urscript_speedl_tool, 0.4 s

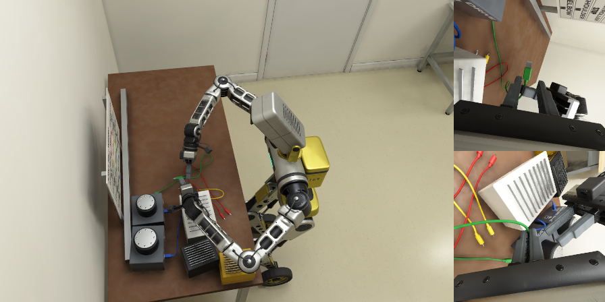R -106 1511 944, -7 69 -72, -5 -72 -69, 4. L -130 1492 892, -31 42 85, -13 -91 40, 28. Base. Camera 1704, 4 81 58, 100 -5 0

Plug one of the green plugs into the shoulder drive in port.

speedl(in_tool([0.000, 0.006, -0.007, -0.03, -0.02, -0.02]), a=5) # right
rq_move(254) # right
speedl(in_tool([0.001, -0.006, 0.015, -0.17, -0.02, -0.05]), a=5) # left
rq_move(190) # left
set_base([0.000, 0.000, 0.000])
